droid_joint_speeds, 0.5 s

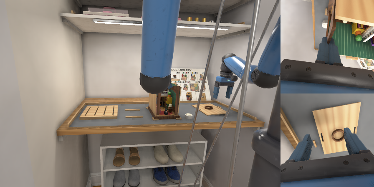R joints 14 14 94 1 -103 -14, 522 -321 119, 8 0 -100, 0 100 0, 76. L joints -7 8 109 34 -110 -69, 463 48 197, -1 -53 -85, 100 -1 0, 4. Torso joints 841. Base. Camera -286 322 328, 96 -15 -22, -15 -99 2

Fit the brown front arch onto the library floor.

[0.00, 0.00, 0.00, 0.00, 0.00, 0.00, 0.20, 0.00, -0.01, -0.01, 0.00, 0.01, -0.01, 0.98, 0.000, 0.000, 0.000, 0.000]
